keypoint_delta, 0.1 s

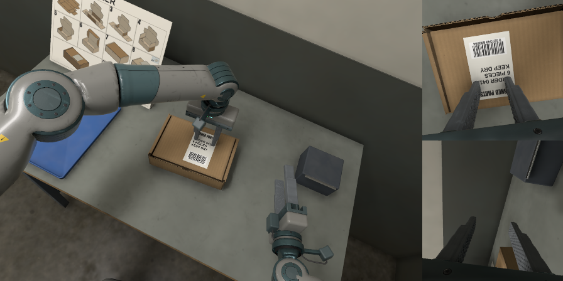R 293 660 278, 16 20 97, -3 98 -20, 60. L 85 719 418, 0 100 1, -95 0 32, 44. Camera 806, 12 86 49, 99 -14 0

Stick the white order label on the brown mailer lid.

R494500506499505499500496501 L500504499499500498499500497
